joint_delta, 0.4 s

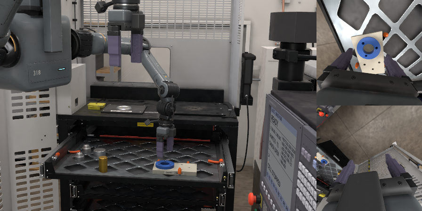R joints 139 13 -147 62 -84 60 117, 579 -275 1628, 0 0 -100, 0 -100 0, 94. L joints 83 76 -123 103 -52 -9 114, 342 469 1134, 0 0 -100, 0 100 0, 94. Torso joints 785. Base. Camera 1120 -1177 1726, -44 88 -20, 89 45 2

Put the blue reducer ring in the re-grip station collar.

L496498499498507499499500 B500500500
